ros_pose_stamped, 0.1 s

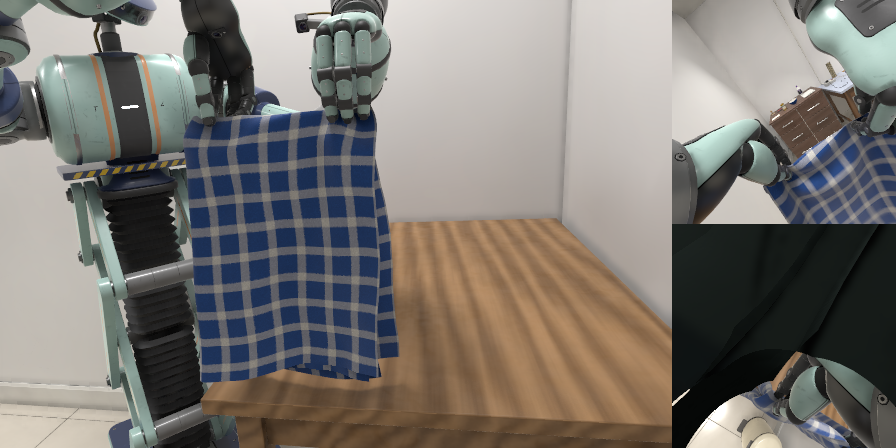R 625 -7 1109, 40 -26 -88, -60 65 -47, 0, tips 14 32 125, 21 46 124, 3 48 126, -13 47 122. L 728 97 1107, 22 -22 -95, -70 64 -31, 0, tips 15 -47 124, 21 -60 125, 4 -56 125, -13 -52 122. Camera 1162 -198 1117, -81 53 -25, 56 83 -8
right_pose: {position: {x: 0.6249, y: -0.0071, z: 1.1085}, orientation: {x: -0.368, y: 0.896, z: -0.204, w: 0.141}}
right_gripper: {position: 0.0000}
right_thumb: {thumb_x: 0.0143, thumb_y: 0.0321, thumb_z: 0.1247}
right_index: {index_x: 0.0212, index_y: 0.0462, index_z: 0.1243}
right_middle: {middle_x: 0.0029, middle_y: 0.0480, middle_z: 0.1257}
right_ring: {ring_x: -0.0127, ring_y: 0.0472, ring_z: 0.1219}
left_pose: {position: {x: 0.7277, y: 0.0974, z: 1.1071}, orientation: {x: -0.396, y: 0.905, z: -0.148, w: 0.058}}
left_gripper: {position: 0.0000}
left_thumb: {thumb_x: 0.0149, thumb_y: -0.0466, thumb_z: 0.1239}
left_index: {index_x: 0.0205, index_y: -0.0598, index_z: 0.1250}
left_middle: {middle_x: 0.0044, middle_y: -0.0564, middle_z: 0.1254}
left_ring: {ring_x: -0.0126, ring_y: -0.0522, ring_z: 0.1217}

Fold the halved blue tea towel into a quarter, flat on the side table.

right_pose: {position: {x: 0.6254, y: -0.0083, z: 1.1085}, orientation: {x: -0.367, y: 0.896, z: -0.205, w: 0.141}}
right_thumb: {thumb_x: 0.0205, thumb_y: 0.0739, thumb_z: 0.1043}
right_index: {index_x: 0.0176, index_y: 0.0247, index_z: 0.1124}
right_middle: {middle_x: 0.0052, middle_y: 0.0359, middle_z: 0.1189}
right_ring: {ring_x: -0.0126, ring_y: 0.0477, ring_z: 0.1218}
left_pose: {position: {x: 0.7284, y: 0.0964, z: 1.1080}, orientation: {x: -0.396, y: 0.904, z: -0.149, w: 0.058}}
left_thumb: {thumb_x: 0.0200, thumb_y: -0.0829, thumb_z: 0.1025}
left_index: {index_x: 0.0200, index_y: -0.0383, index_z: 0.1158}
left_middle: {middle_x: 0.0049, middle_y: -0.0442, middle_z: 0.1193}
left_ring: {ring_x: -0.0126, ring_y: -0.0521, ring_z: 0.1217}
